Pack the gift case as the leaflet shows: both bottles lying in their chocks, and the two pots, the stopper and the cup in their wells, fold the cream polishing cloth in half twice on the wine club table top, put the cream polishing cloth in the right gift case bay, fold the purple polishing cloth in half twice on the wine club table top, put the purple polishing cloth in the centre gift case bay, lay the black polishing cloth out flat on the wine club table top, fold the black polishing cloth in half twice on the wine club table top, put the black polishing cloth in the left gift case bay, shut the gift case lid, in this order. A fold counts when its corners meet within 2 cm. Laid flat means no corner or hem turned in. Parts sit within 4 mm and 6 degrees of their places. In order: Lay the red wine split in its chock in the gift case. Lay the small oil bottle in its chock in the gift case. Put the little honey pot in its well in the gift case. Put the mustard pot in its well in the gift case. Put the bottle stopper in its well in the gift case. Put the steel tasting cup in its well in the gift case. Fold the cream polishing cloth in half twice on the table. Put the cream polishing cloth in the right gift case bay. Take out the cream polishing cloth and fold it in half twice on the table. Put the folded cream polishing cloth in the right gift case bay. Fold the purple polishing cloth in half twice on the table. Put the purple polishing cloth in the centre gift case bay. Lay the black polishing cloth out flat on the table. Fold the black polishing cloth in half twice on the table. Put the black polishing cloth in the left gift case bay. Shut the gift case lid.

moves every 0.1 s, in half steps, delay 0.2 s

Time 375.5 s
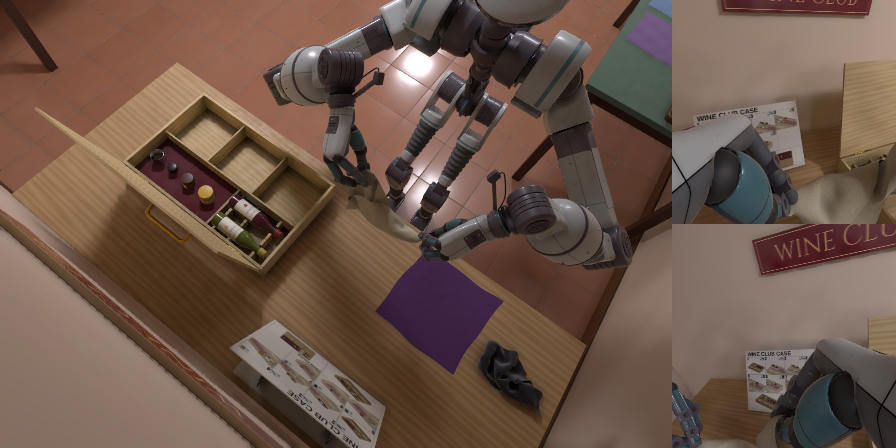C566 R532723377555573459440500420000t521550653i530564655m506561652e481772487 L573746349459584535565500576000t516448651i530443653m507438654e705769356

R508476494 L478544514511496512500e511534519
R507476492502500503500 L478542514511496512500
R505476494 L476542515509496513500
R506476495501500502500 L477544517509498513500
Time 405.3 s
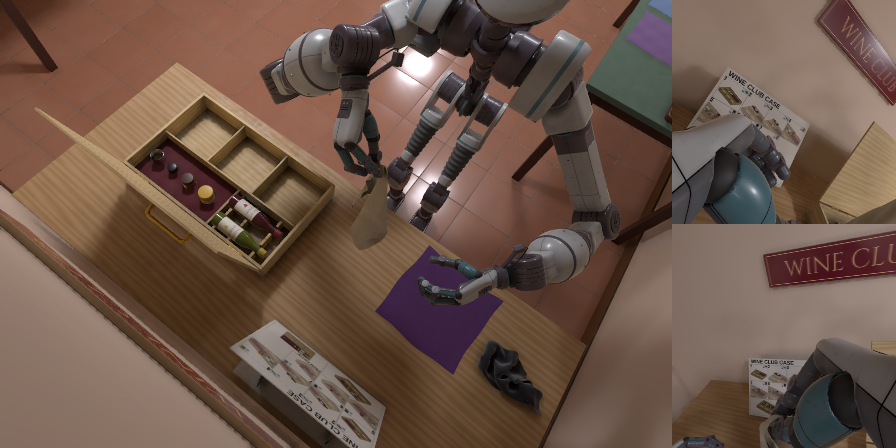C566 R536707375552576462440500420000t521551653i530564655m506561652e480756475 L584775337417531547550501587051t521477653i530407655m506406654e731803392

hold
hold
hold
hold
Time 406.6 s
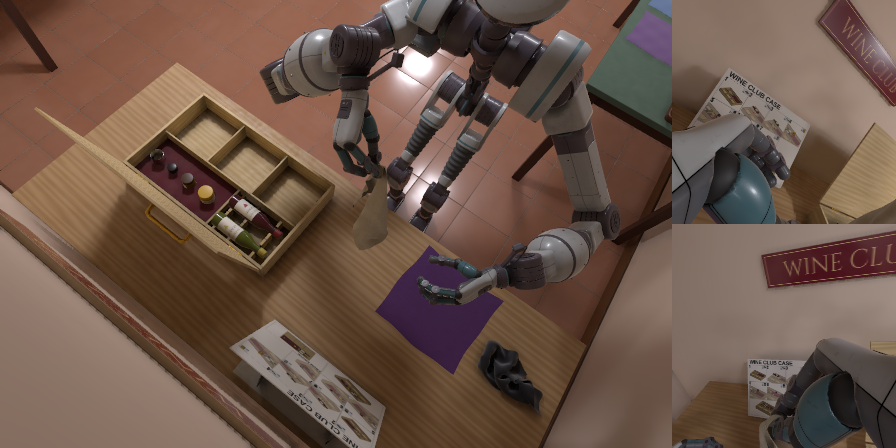C566 R535707374551576461439500421000t521551653i530564655m506561652e480756475 L583775337417531546548501588051t521477653i530407655m506406654e731803392

R486504481500514500500 L478494514500482503500
R485504479500514500500 L478494514500482503500e481528514
R485502479498512501500 L475492513500482503500e470536517
R485500476498514501500 L477492512501482504500e461542521
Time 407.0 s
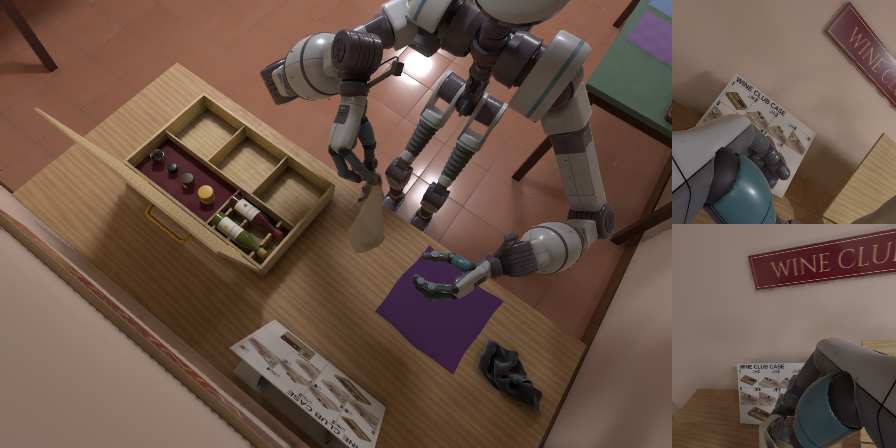C566 R532708370548576457432501426000t521551653i530564655m506561652e481755474 L579774339412529536538501592051t521477653i530407655m506406654e730806394

R485504479500514500500 L475494513501482504500e453552527
R485506479500514500500 L476494515500482503500e447554529
R486504481500514500500 L476496515500482503500e441554531
R486502481501514502500 L476494515500482503500e438552533
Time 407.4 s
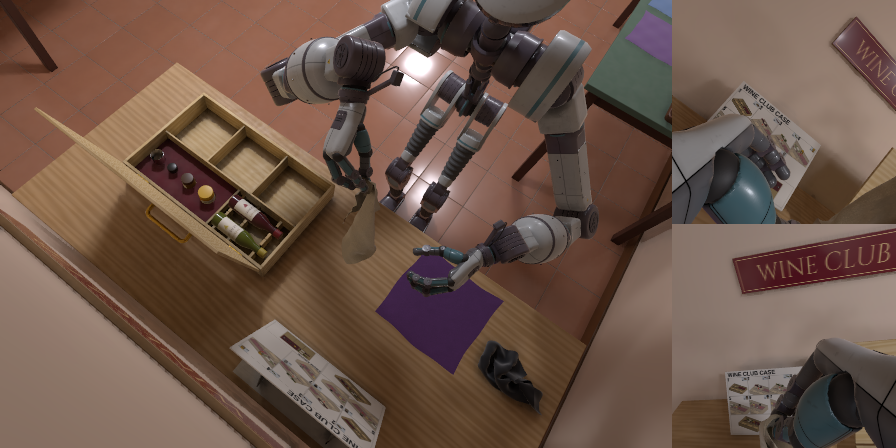C566 R529708365544576452426501433000t521550653i530564655m506561652e481754472 L574772342407527525526502596051t521477653i530407655m506406654e723815398

R485506479501514502500 L475496516501482504500e433550534
R483504477498514501500 L475492513501482504500
R486506478500514500500 L475494513501482502500
R486504478500512500500 L475492513501480502500
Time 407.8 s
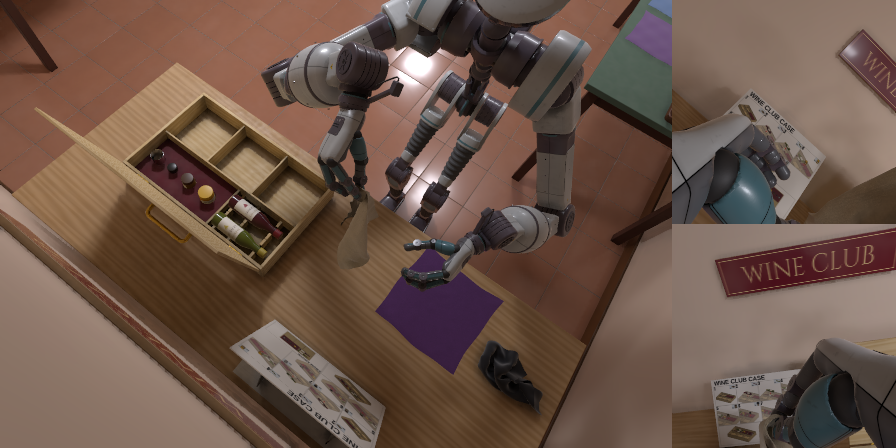C566 R526709361539577449420501440000t521550653i530564655m506561652e482752470 L569771344404525513514502599051t521477653i530407655m506406654e710825405

R486504478500512500500 L475494516500480503500
R485506479498514501500 L475496516500482503500
R485502479498514501500 L473496515500482503500
R485504479500514500500 L475494513501482504500
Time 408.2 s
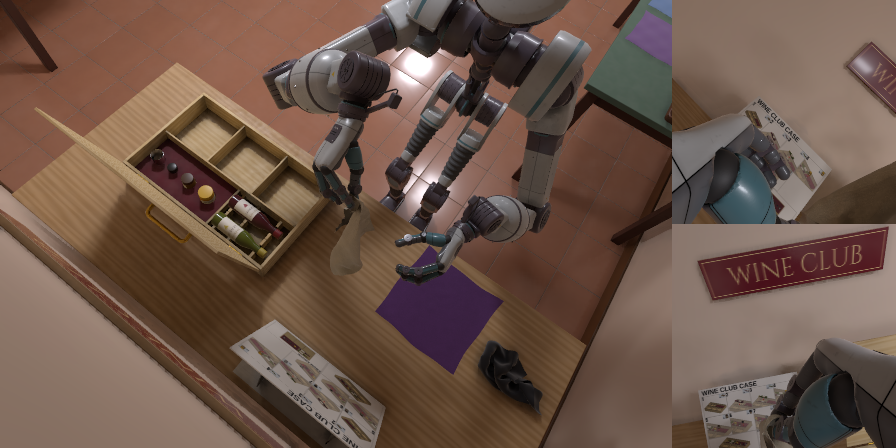C566 R522710356534577446415501447000t521550653i530564655m506561652e483752468 L564770346403523500500502600051t521477653i530407655m506406654e695834412

R483504477500514500500 L473494515501482504500
R486504478500514500500 L475494513501482502500e431520538
R486502478500514500500 L473496515501482502500e440514529
R486502478498514501500 L475494513500482503500e449510525
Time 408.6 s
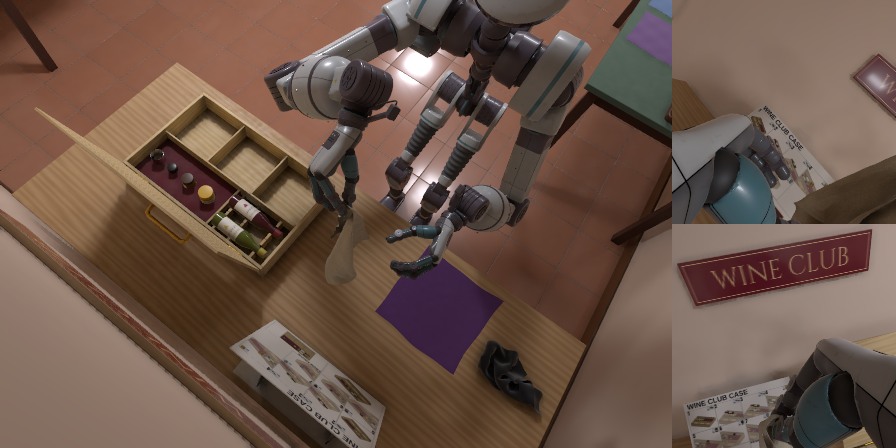C566 R519711351529577442410501456000t521550653i530564655m506561652e485751465 L559768348403520488488501599051t521477653i530407655m506406654e680841421

R486504478498514501500 L475496513500482503500e452508523
R486502481500514500500 L475494513500482503500e454504519
R488502484500510500500 L480496510501486502500e467502509
R492502489500508500500 L486496505501492502500e482498499
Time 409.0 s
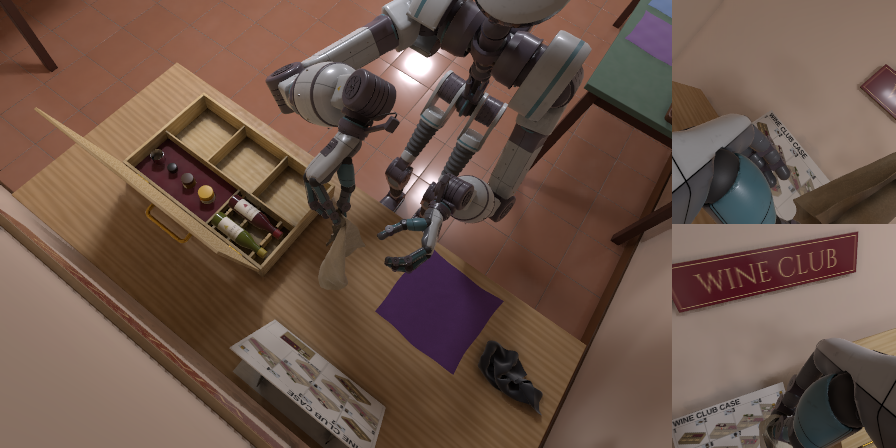C566 R516711347523576440406500465000t521550653i530564655m506561652e486749462 L554767351405518475475501597051t521477653i530407655m506406654e669843427

L494498502501496502500e494498495
R500500497 L498500501e499500496
hold
hold
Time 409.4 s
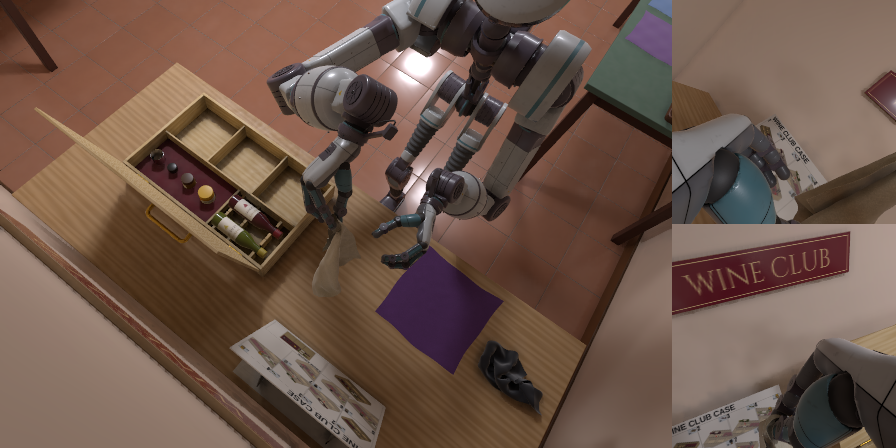C566 R514712345520577439405501469000t521550653i530564655m506561652e487748461 L551766351406518470469500595051t521477653i530407655m506406654e664843427

hold
hold
hold
hold
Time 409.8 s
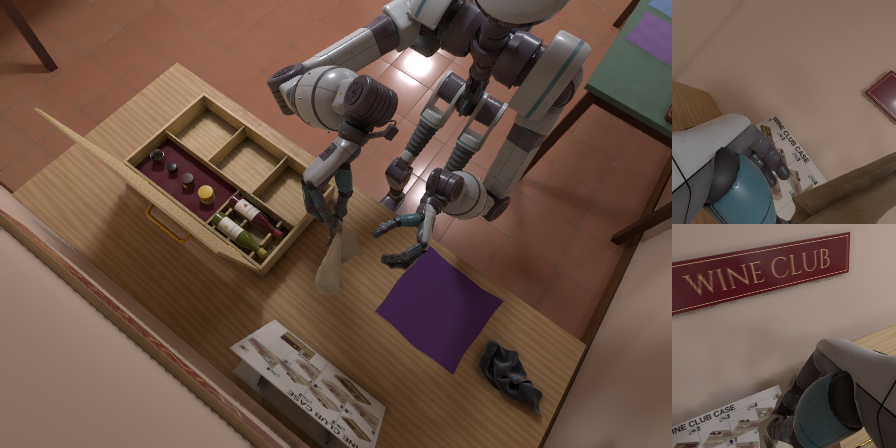C566 R514712345520577439405501469000t521550653i530564655m506561652e487748460 L551766352406518470469500595051t521477653i530407655m506406654e664843427

hold
hold
hold
hold
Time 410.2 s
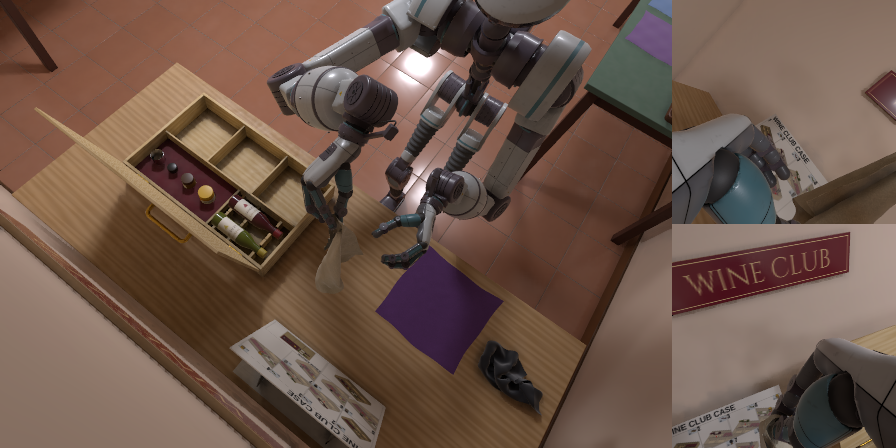C566 R514712345520577439405501469000t521550653i530564655m506561652e487748460 L551767352406518470469500595051t521477653i530407655m506406654e664843427

hold
hold
hold
hold
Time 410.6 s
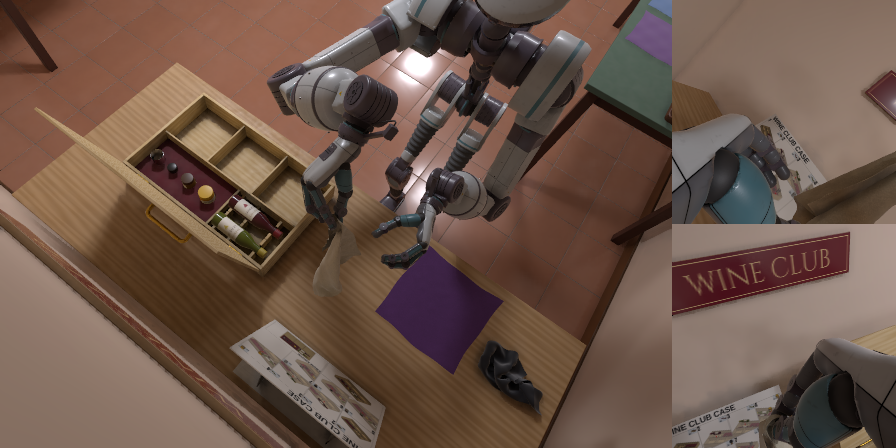C566 R514712345520577439405501469000t521550653i530564655m506561652e487748460 L551767352406518470469500595051t521477653i530407655m506406654e664843427

hold
hold
hold
hold
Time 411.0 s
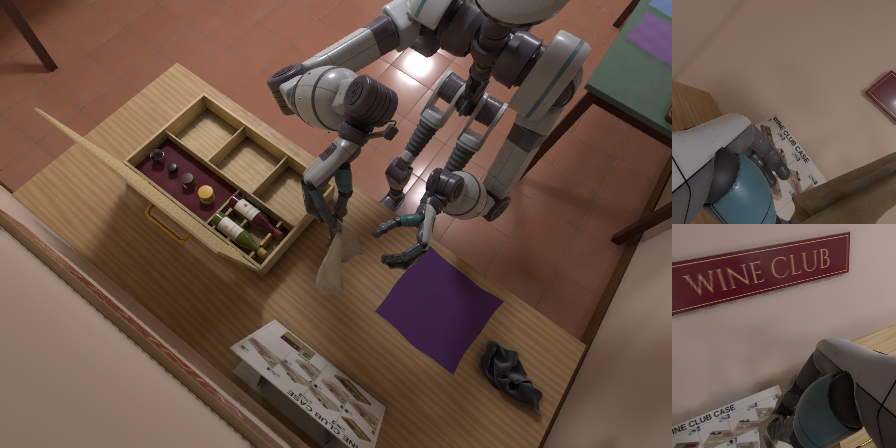C566 R514712345520577439405501469000t521550653i530564655m506561652e487748460 L551767352406518470469500595051t521477653i530407655m506406654e664843427

hold
hold
hold
hold
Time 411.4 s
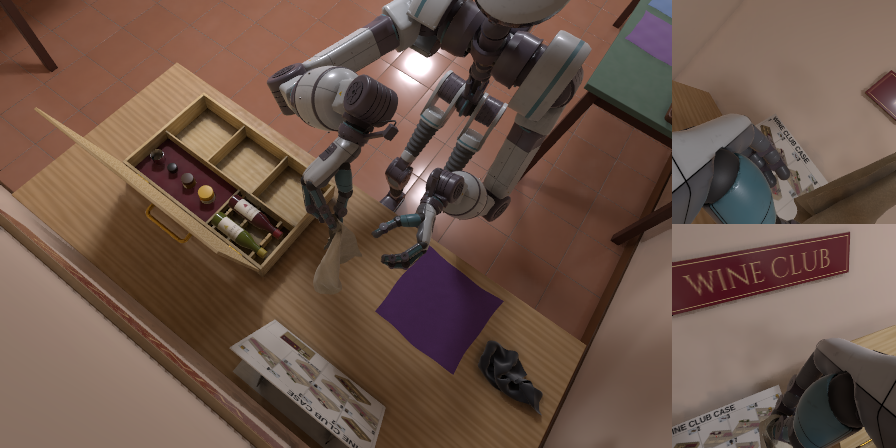C566 R514712345520577439405501469000t521550653i530564655m506561652e487748460 L551767352406518470469500595051t521477653i530407655m506406654e664843427

hold
hold
hold
hold
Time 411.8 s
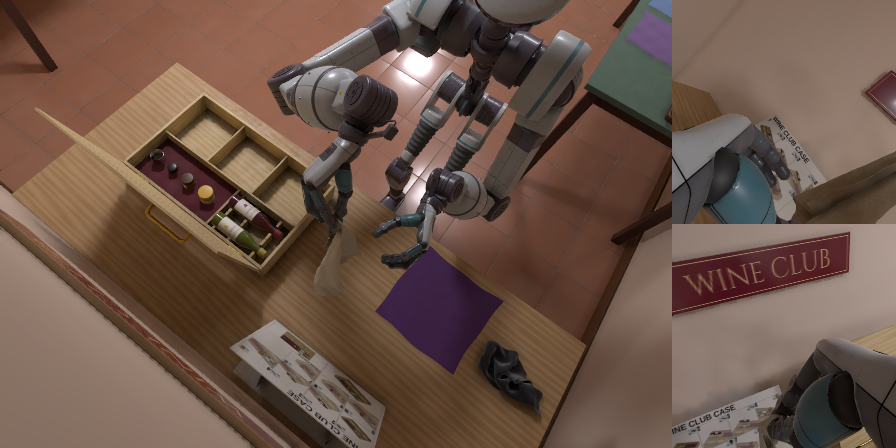C566 R514712345520577439405501469000t521550653i530564655m506561652e487748460 L551767352406518470469500595051t521477653i530407655m506406654e664843427

hold
hold
hold
hold
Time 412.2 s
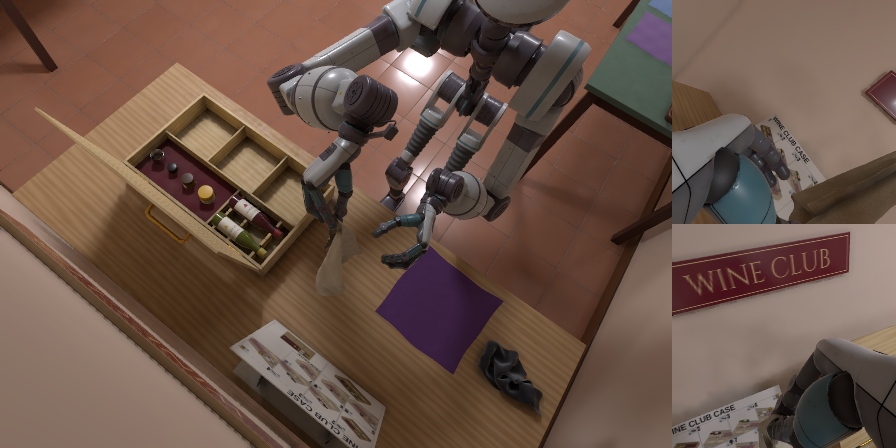C566 R514712345520577439405501469000t521550653i530564655m506561652e487748460 L551767352406518470469500595051t521477653i530407655m506406654e664843427

hold
hold
hold
hold
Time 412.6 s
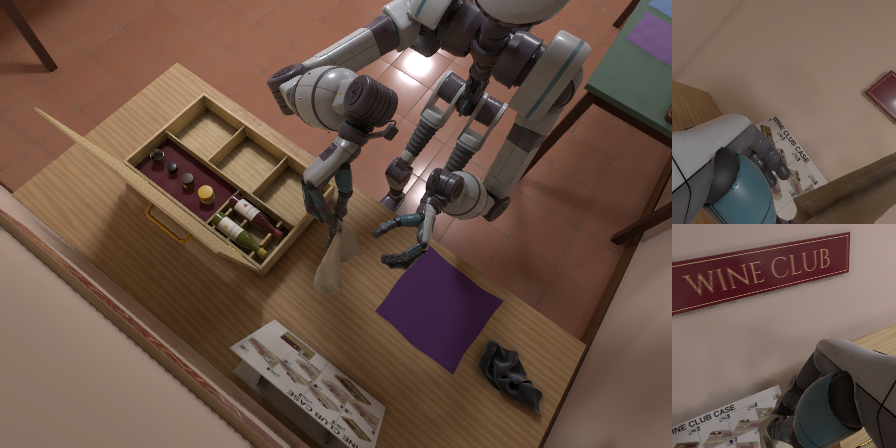C566 R514712345520577439405501469000t521550653i530564655m506561652e487748460 L551767352406518470469500595051t521477653i530407655m506406654e664843427

hold
hold
hold
hold
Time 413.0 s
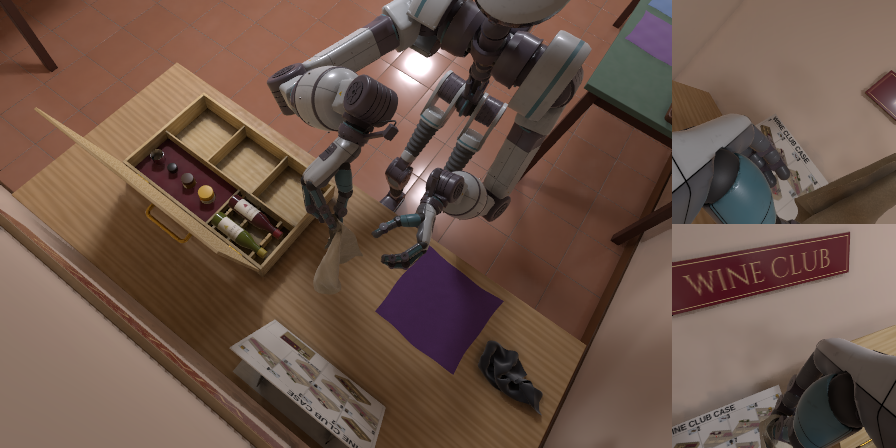C566 R514712345520577439405501469000t521550653i530564655m506561652e487748460 L551767352406518470469500595051t521477653i530407655m506406654e664843427

hold
hold
hold
hold
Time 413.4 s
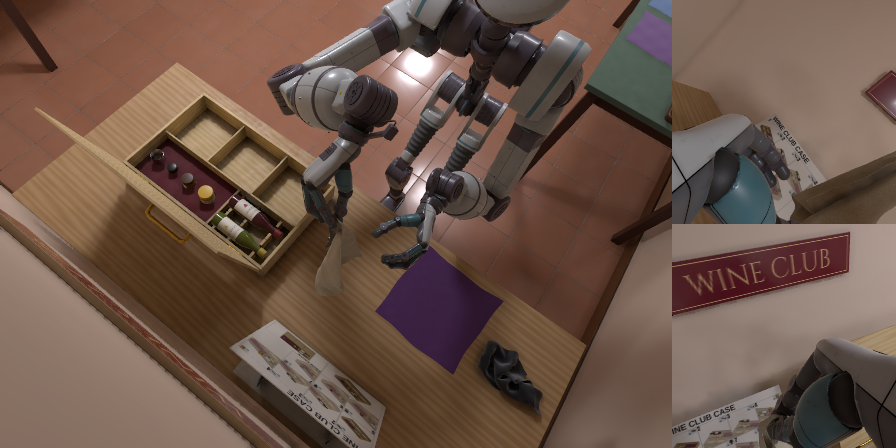C566 R514712345520577439405501469000t521550653i530564655m506561652e487748460 L551767352406518470469500595051t521477653i530407655m506406654e664843427

hold
hold
hold
hold
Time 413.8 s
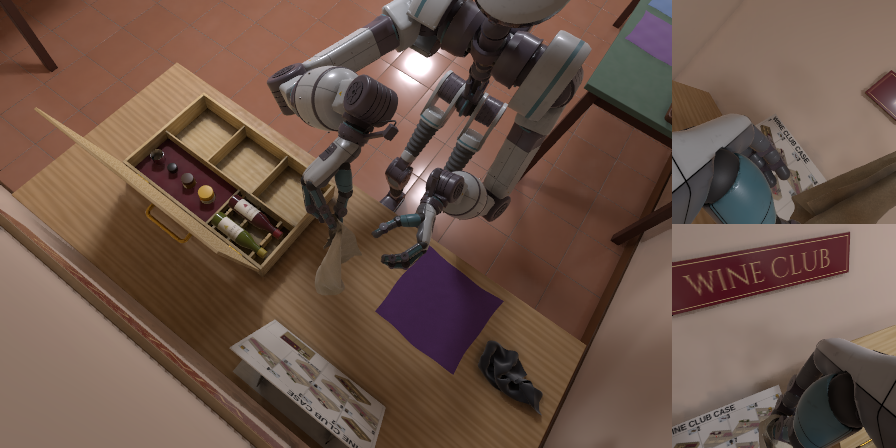C566 R514712345520577439405501469000t521550653i530564655m506561652e487748460 L551767352406518470469500595051t521477653i530407655m506406654e664843427

hold
hold
hold
hold
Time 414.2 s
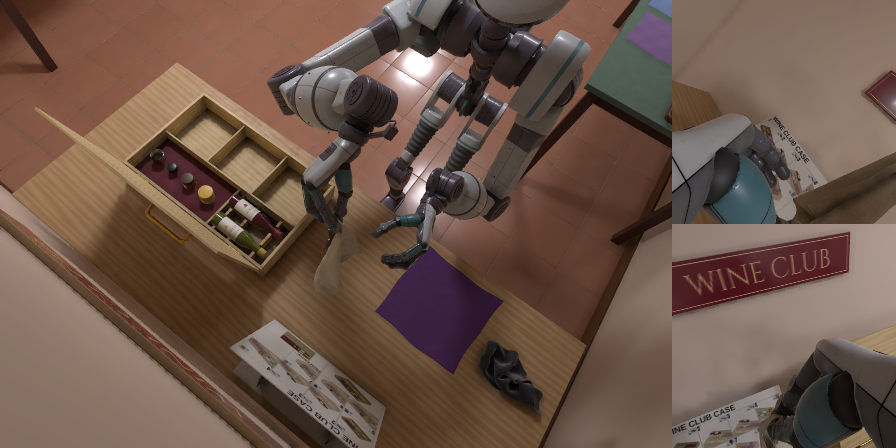C566 R514712345520577439405501469000t521550653i530564655m506561652e487748460 L551767352406518470469500595051t521477653i530407655m506406654e664843427

hold
hold
hold
hold
hold
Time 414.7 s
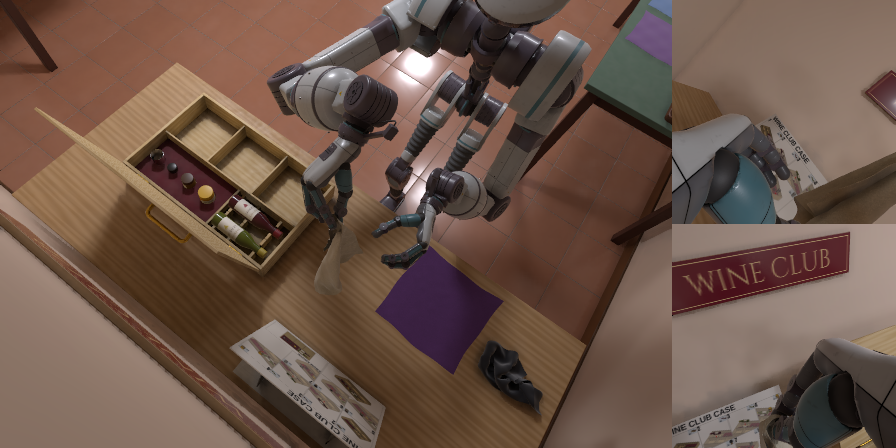C566 R514712345520577439405501469000t521550653i530564655m506561652e487748460 L551767352406518470469500595051t521477653i530407655m506406654e664843427

hold
hold
hold
hold
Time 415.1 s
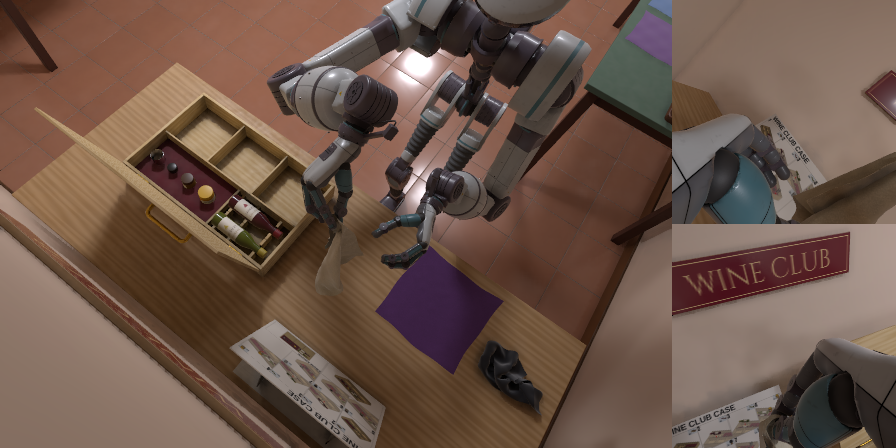C566 R514712345520577439405501469000t521550653i530564655m506561652e487748460 L551767352406518470469500595051t521477653i530407655m506406654e664843427

hold
hold
hold
hold
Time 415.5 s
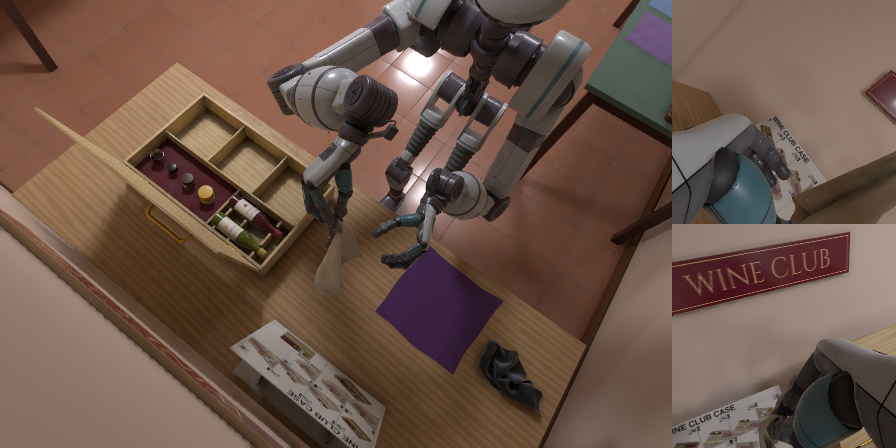C566 R514712345520577439405501469000t521550653i530564655m506561652e487748460 L551767352406518470469500595051t521477653i530407655m506406654e664843427

hold
hold
hold
hold
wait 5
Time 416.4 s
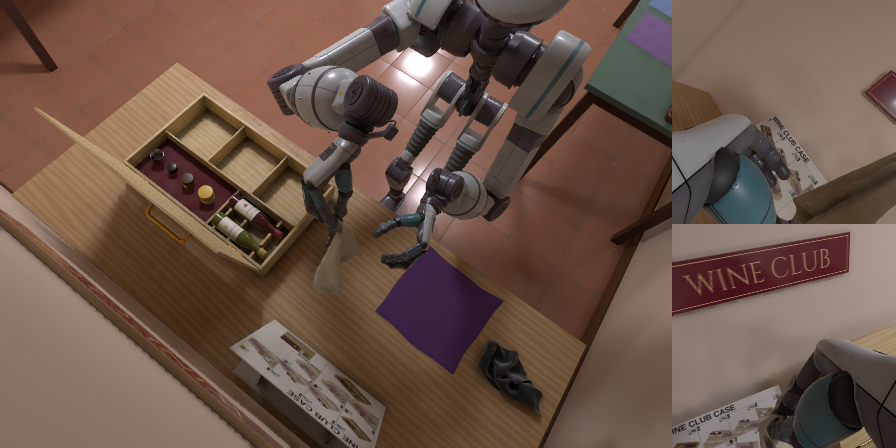C566 R514712345520577439405501469000t521550653i530564655m506561652e487748460 L551767352406518470469500595051t521477653i530407655m506406654e664843427

hold
hold
hold
hold
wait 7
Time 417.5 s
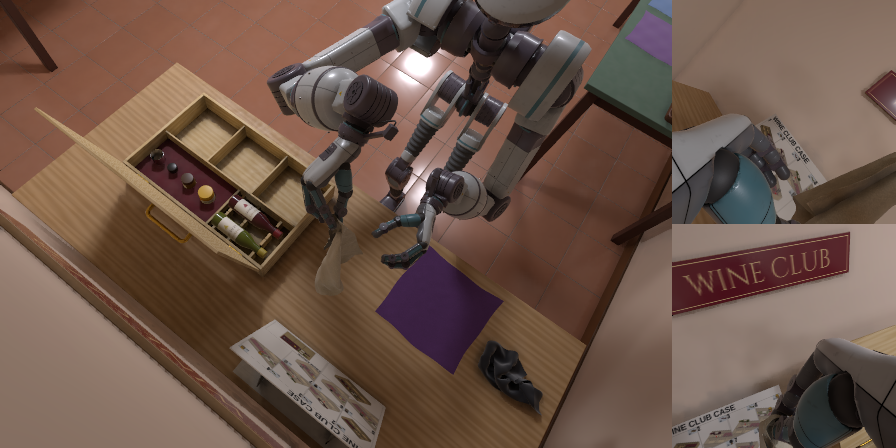C566 R514712345520577439405501469000t521550653i530564655m506561652e487748460 L551767352406518470469500595051t521477653i530407655m506406654e664843427

hold
hold
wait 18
L494496495t500498500i500501500m500502500e501494484
L487490489t501495500i500504500e502488466
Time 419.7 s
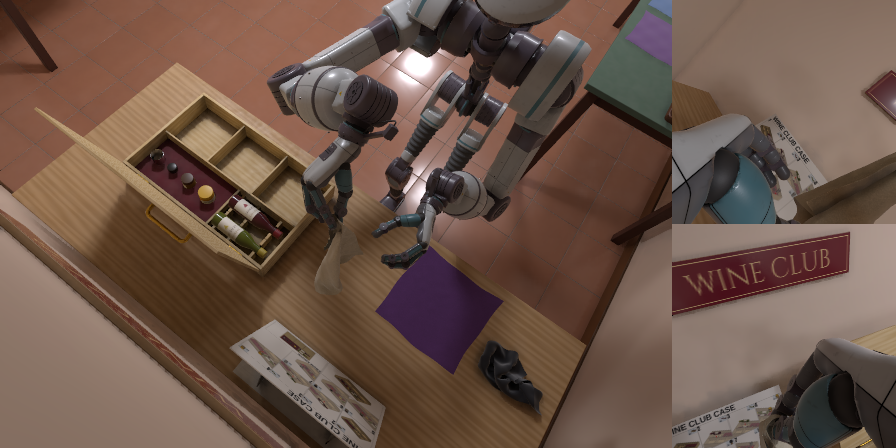C566 R514712345520577439405501469000t521550653i530564655m506561652e487748460 L551767352406518470469500595051t521477653i530407655m506406654e664843427

L481484484t500499500i500502500m500501500e504480445
L478482484t500496500i500505500m500503500e503476436
L477480482t500496500i500504500m500505500e493478446
L475482483e480484465
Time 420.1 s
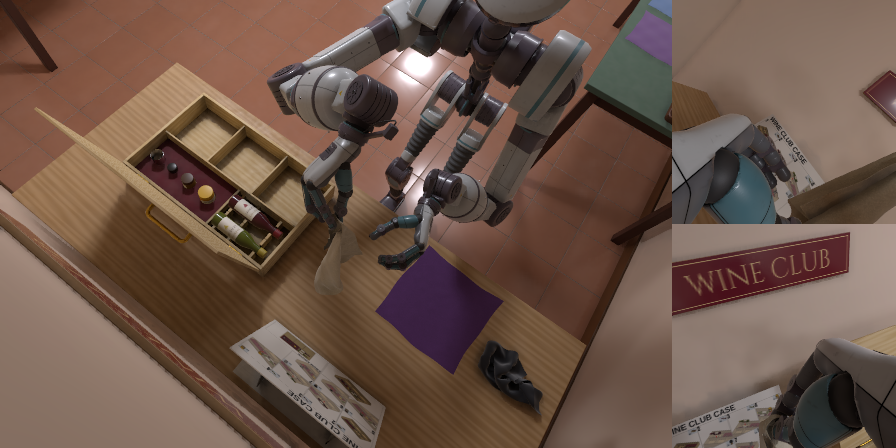C566 R514712345520576439405501469000t521550653i530564655m506561652e487748461 L548764349406517470469500595046t521475653i530410655m506408654e665841421

L472490486i500503500m500501500e473490483
L467500489t501490498i500508498m500503499e475492489
L466506490t499500500i501500500m499501500e488488477
L467506489t500498500i500501500e500480460
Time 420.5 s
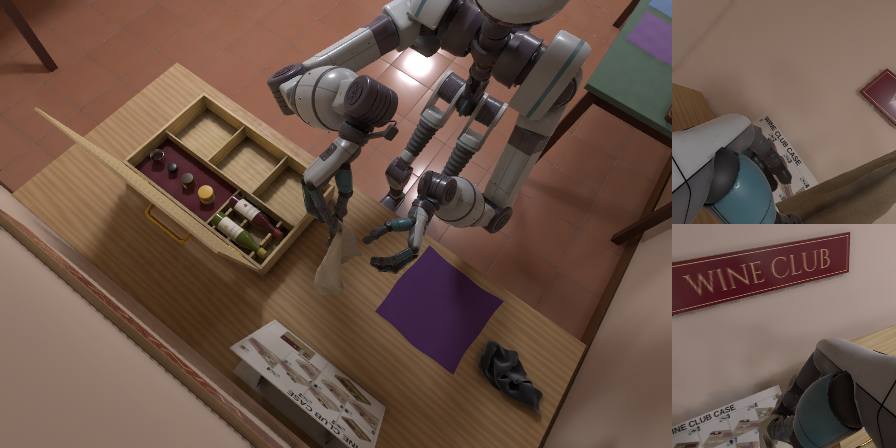C566 R514712345520577439405501469000t521550653i530564655m506561652e487748460 L543762346406518470469500595037t522471653i530414655m506412654e661837413

L476504488t499504501i500496501m500501501e502484469
L484504492m500501500e497492485
hold
Lt500501500
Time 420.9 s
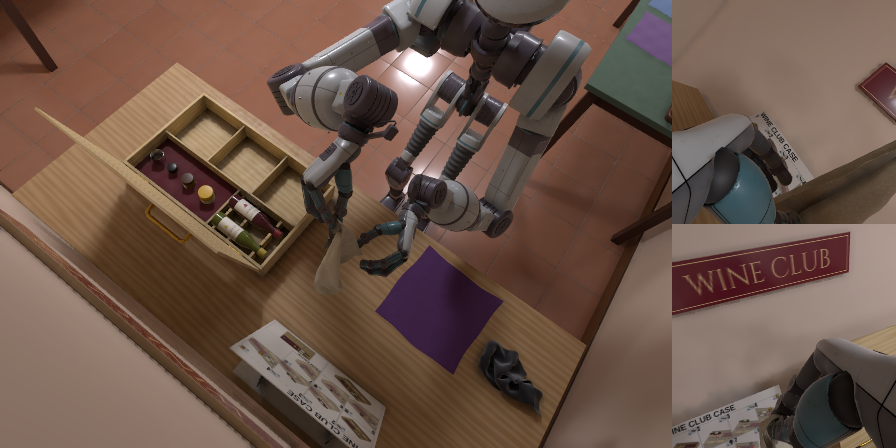C566 R514712345520577439405501469000t521550653i530564655m506561652e487748460 L537763344406518470469500595034t521469653i530416655m506414655e660834407

L500498500
hold
hold
hold
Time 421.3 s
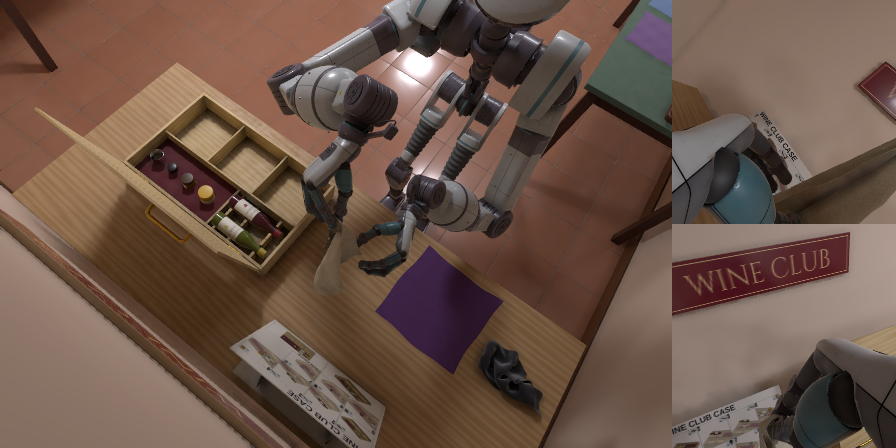C566 R514712345520576439405501469000t521550653i530564655m506561652e487748460 L536763344406518470469500595035t521470653i530415655m506414654e659834407

hold
hold
hold
hold
hold
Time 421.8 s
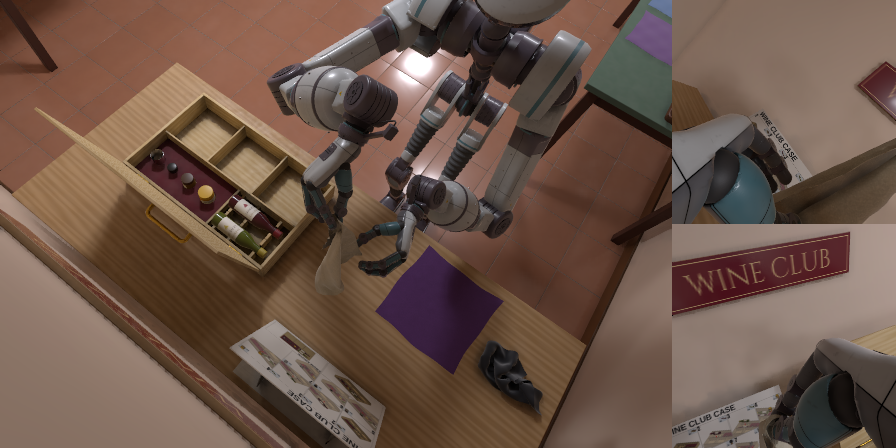C566 R514712345520576439405501469000t521550653i530564655m506561652e487748460 L536763344406518470469500595035t521470653i530415655m506414654e659834407

hold
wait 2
Lt500497500i500503500m500502500
Lt500495500i500505500m500505500
Lt500495500i500505500
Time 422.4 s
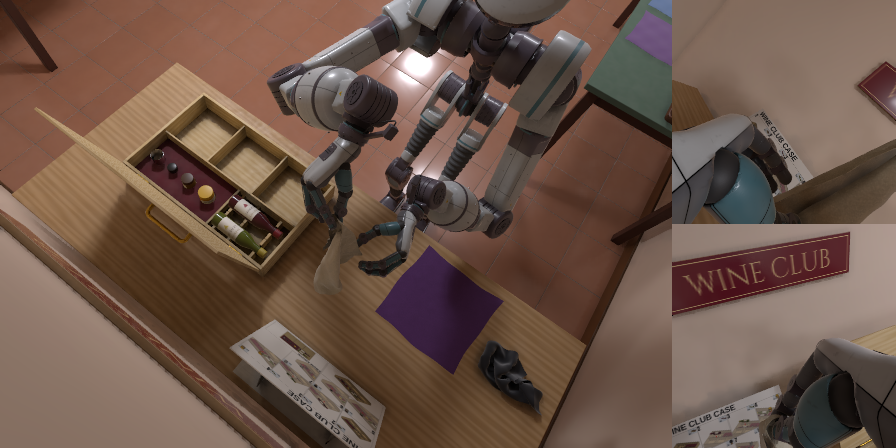C566 R514712345520577439405501469000t521550653i530564655m506561652e487748460 L536763344406518470469500595035t521470653i530415655m506414654e659834407

Lt500496500i500506500m500505500
Lt500496500i500506500m500505500
Lt500496500i500506500m500505500
Lt500496500i500506500m500505500
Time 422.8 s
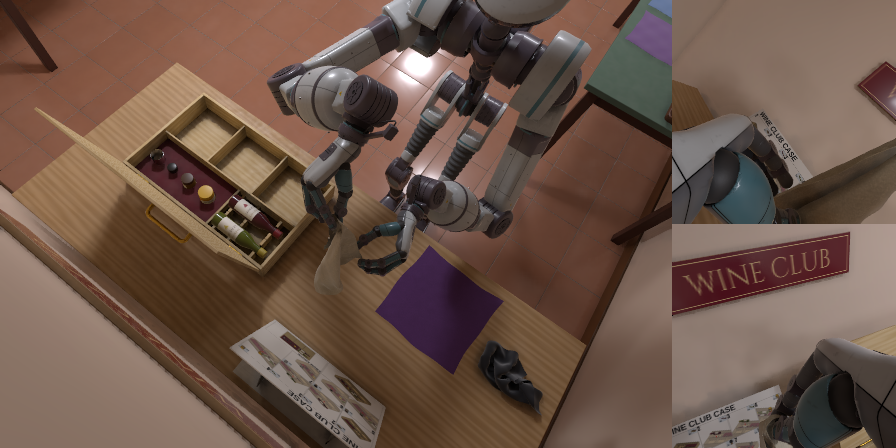C566 R514712345520577439405501469000t521550653i530564655m506561652e487748460 L536763344406518470469500595024t521465653i530421655m506420654e659834407

Lt500496500i500506500m500505500
Lt500496500i500506500m500505500
Lt500496500i500506500m500505500
Lt500496500i500506500m500505500
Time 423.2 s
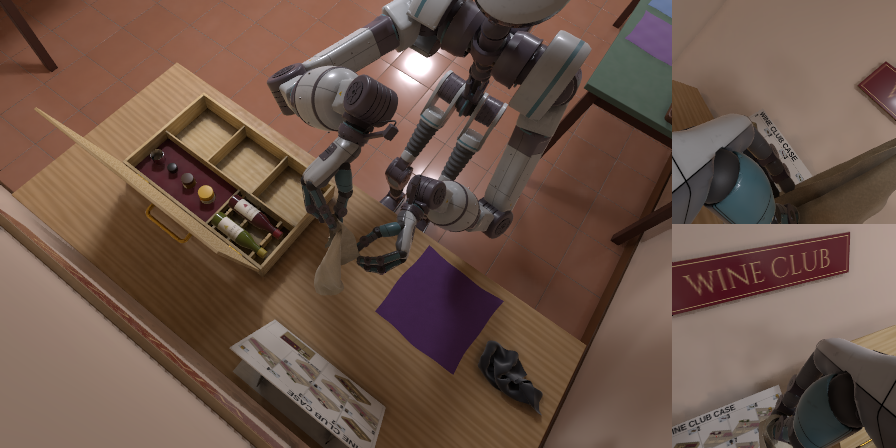C566 R514712345520577439405501469000t521550653i530564655m506561652e487748460 L536763344406518470469500595012t522460653i530428655m506426654e659834407

Lt500495500i500506500m500505500
Lt500495500i500507499m500505500
Lt500495500m500505500
Lt500495500m500505500
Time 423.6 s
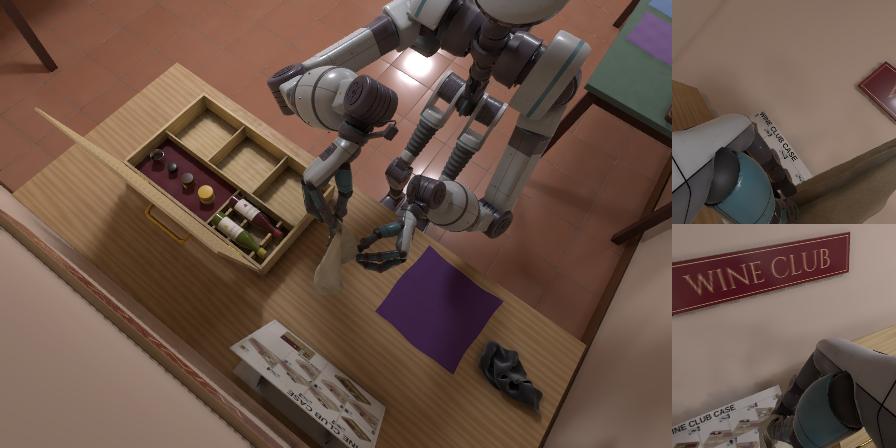C566 R514712345520577439405501469000t521550653i530564655m506561652e487748460 L536763344406518470469500595001t522455653i530435656m506432654e659834407

Lt500494500m500505500
hold
Lt501486495i499511496m500504498
Lt503472489i499520492m501508496
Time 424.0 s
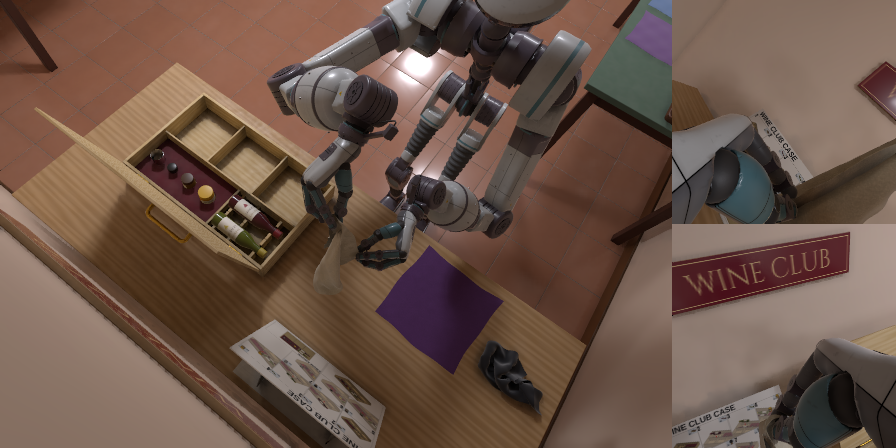C566 R514712345520577439405501469000t521550653i530564655m506561652e487748460 L536763344406518470469500595000t521453654i530436655m506438655e659834407

Lt505460481i498528487m501512493
Li500528487
hold
Li499526487
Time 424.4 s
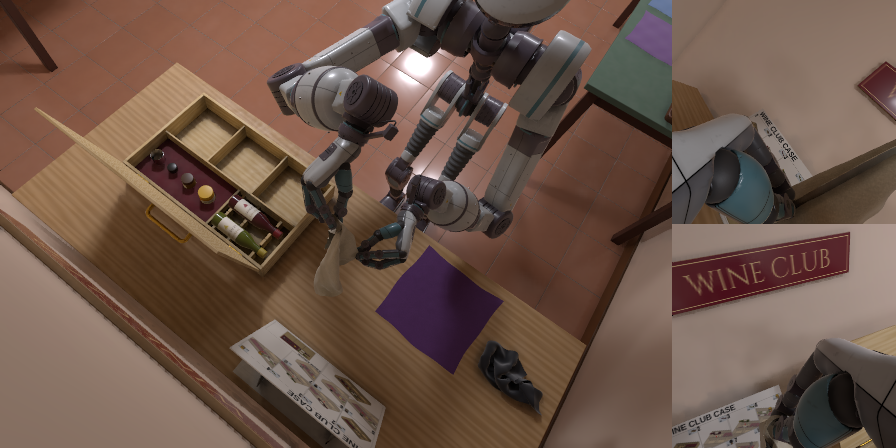C566 R514712345520577439405501469000t521550653i530564655m506561652e487748460 L536763344406518470469500595000t519450654i528438655m504443653e659834407

hold
hold
hold
hold
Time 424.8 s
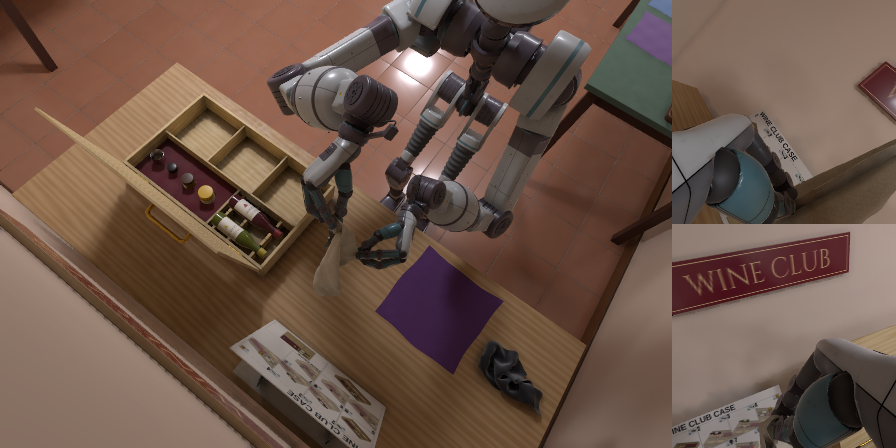C566 R514712345520577439405501469000t521550653i530564655m506561652e487748460 L536763344406518470469500595000t520449653i530438655m504443652e659834407

hold
hold
hold
hold
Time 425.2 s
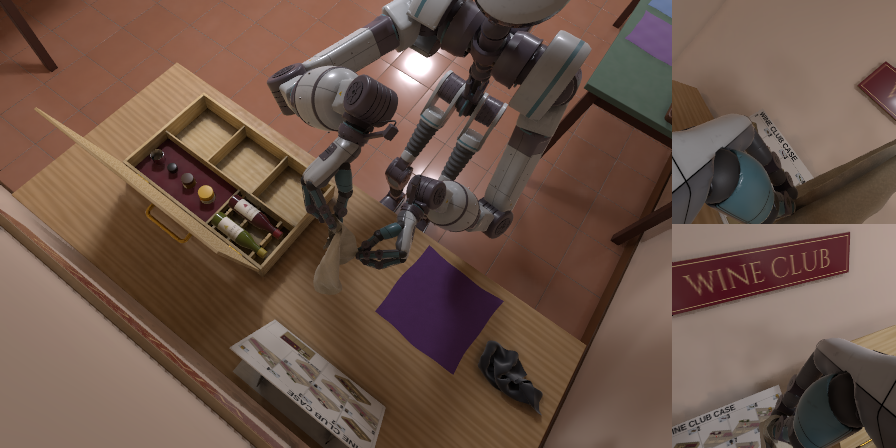C566 R514712345520577439405501469000t521550653i530564655m506561652e487748460 L536763344406518470469500595000t520449653i530438655m504443652e659834407

hold
hold
hold
hold
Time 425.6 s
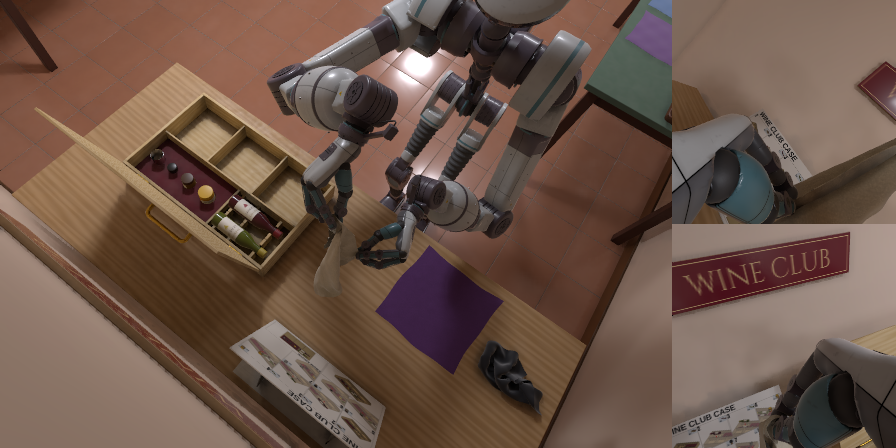C566 R514712345520577439405501469000t521550653i530564655m506561652e487748460 L536763344406518470469500595000t520449653i530438655m504443652e659834407

hold
hold
hold
hold
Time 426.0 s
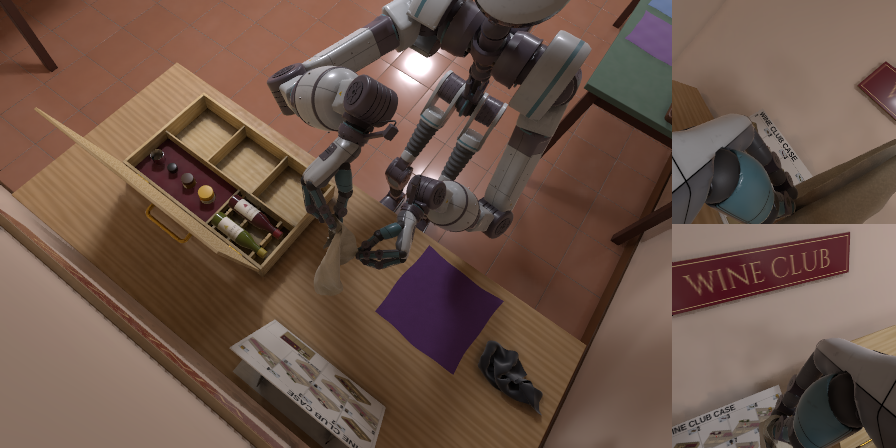C566 R514712345520577439405501469000t521550653i530564655m506561652e487748460 L536763344406518470469500595000t520449653i530438655m504443652e659834407

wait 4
L505496504
L511492505
L519488506
L522484506
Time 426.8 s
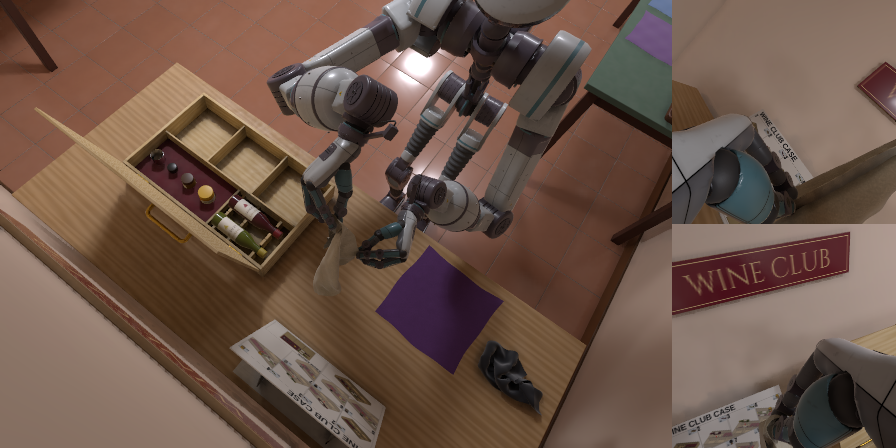C566 R514712345520577439405501469000t521550653i530564655m506561652e487748460 L537762344406518470469500595000t520449653i530438655m504443652e659834407

L523484508
L521484509
L521484509
L522482506e512494489
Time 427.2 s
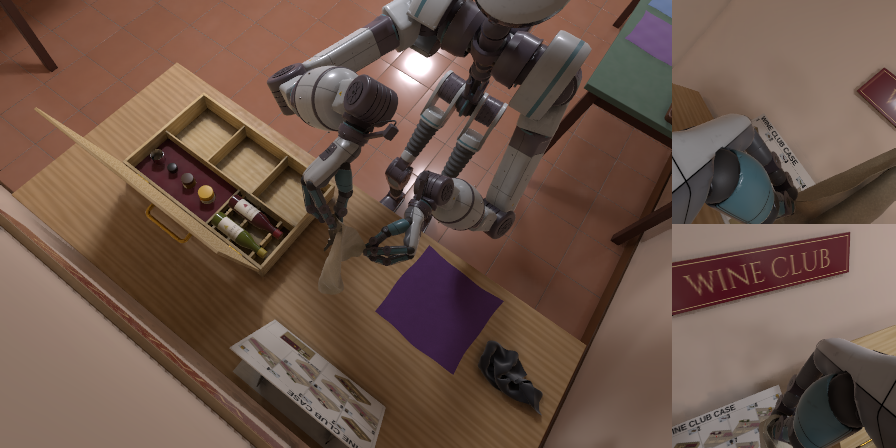C566 R514712345520576439405501469000t521550653i530564655m506561652e487748460 L542759346406518470469500595000t520449653i530438655m504443652e661834406

L518486504
L511490502
hold
hold
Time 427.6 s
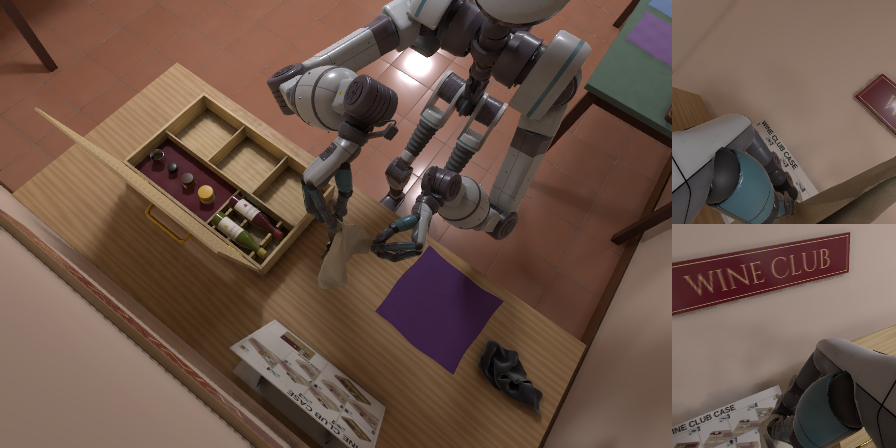C566 R514712345520576439405501469000t521550653i530564655m506561652e487748460 L545756347406518470469500595000t520449653i530438655m504443652e663833405

hold
hold
hold
hold
